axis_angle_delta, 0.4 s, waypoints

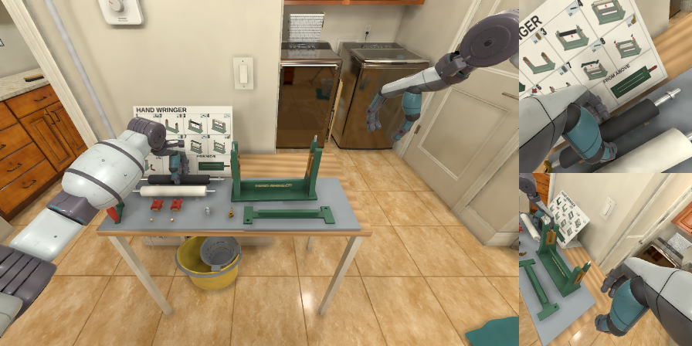R 724 -397 326, 0 0 -100, 92 39 0, 48, tips 21 24 153, 34 93 155, 10 92 155. L 913 267 51, -15 1 -99, -99 7 15, 51, tips 22 -22 153, 33 -94 154, 9 -94 154. Base. Head -4 38. Camera 221 -7 589, 79 -6 -62, -8 -100 0

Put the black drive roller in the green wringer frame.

right position: 0.0 0.0 0.0; gripper: 4.8; thumb: 0.0 0.1 0.0; middle: 0.0 0.0 0.0
left position: -0.2 -0.1 -1.2; rotation: -0.54 -0.81 0.24 0.1; gripper: 5.0; thumb: 0.0 -0.1 0.0; index: 0.0 0.1 0.0; middle: 0.0 0.0 0.0
base: 0.0 0.0 0.0
